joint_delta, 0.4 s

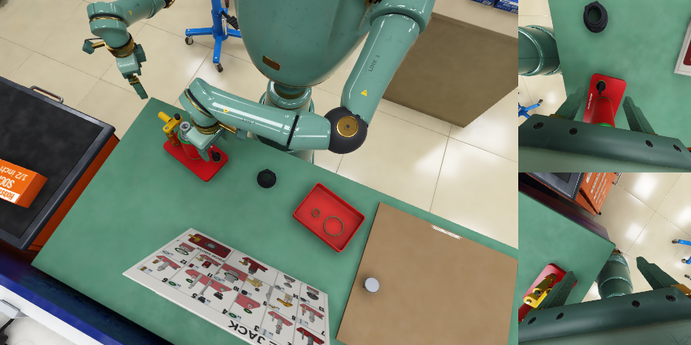R joints 22 35 -14 113 149 164 -10, 390 -311 132, 0 0 -100, -60 -80 0, 110. L joints 71 14 -82 89 106 -112 18, 436 20 141, 0 0 -100, 100 -4 0, 70. Torso joints 458. Base. Camera 660 321 853, -30 -21 -93, -58 81 1

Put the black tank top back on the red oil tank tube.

R500500499500500500500500 L463598493596465525503500
